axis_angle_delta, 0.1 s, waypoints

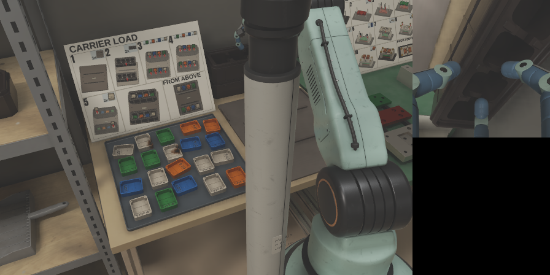R 686 -168 168, 26 -1 -97, 96 -5 26, 53, tips 0 -35 147, 29 17 147, -29 17 147. Base. Camera -282 371 744, 70 -26 -67, -37 -93 -2

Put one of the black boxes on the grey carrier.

position: -0.1 0.0 -0.7; rotation: -0.25 -0.17 0.95 0.8; gripper: 5.3; thumb: 0.0 0.0 0.0; index: 0.0 0.0 0.0; middle: 0.0 0.0 0.0
base: 0.0 0.0 0.0
